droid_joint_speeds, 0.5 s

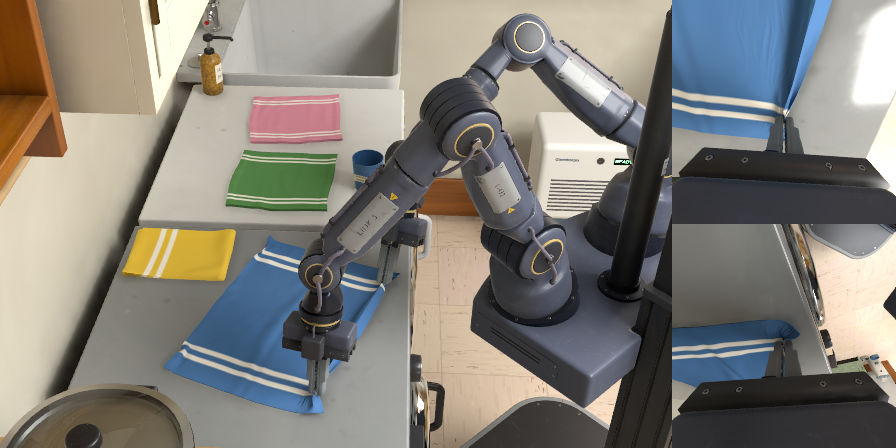R joints -38 69 28 82 -23 37 -44, 286 304 22, -20 43 -88, -91 -42 1, 3. L joints 81 11 16 113 -37 36 82, 159 577 21, -11 18 -98, -85 -52 0, 3. Torso joints 491. Camera -645 1219 1117, 61 -52 -60, -66 -75 -1

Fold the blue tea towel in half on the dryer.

[-0.04, 0.10, 0.10, -0.74, 0.07, 0.63, -0.21, 0.95, -0.21, -0.01, 0.12, -0.51, 0.16, 0.57, -0.14, 0.95, 0.000]
